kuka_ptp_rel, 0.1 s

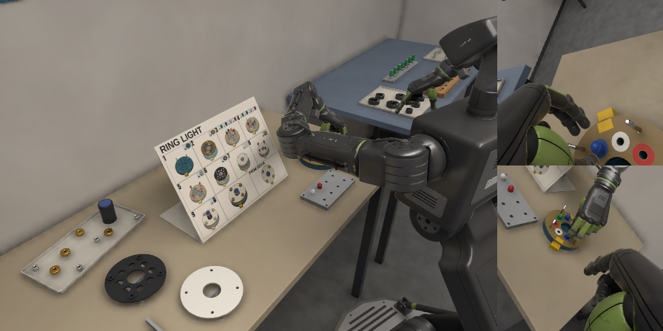R joints 91 85 -68 137 102 -68 10, 328 -232 1040, 0 2 -100, 71 71 1, 72, tips 15 -12 123, 15 105 124, 7 44 75, -10 40 66, -21 39 60. L joints 79 14 -77 64 111 -80 -76, 497 -23 908, 4 -4 -100, 53 85 -1, 29, tips 15 -25 124, 23 -69 126, 6 -69 125, -10 -40 66, -21 -39 59. Torso joints 385. Base. Camera -368 868 1614, 71 -44 -55, -54 -84 -2

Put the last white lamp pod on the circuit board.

R: PTP_REL {A1 0.11, A2 -0.07, A3 0.10, A4 -0.06, A5 0.12, A6 -0.15, A7 0.04}
R: GRIP(71.7)
L: PTP_REL {A1 0.39, A2 2.32, A3 -0.36, A4 3.43, A5 0.76, A6 -0.07, A7 1.21}
L: GRIP(29.1)
SET_torso({t1 -0.8})
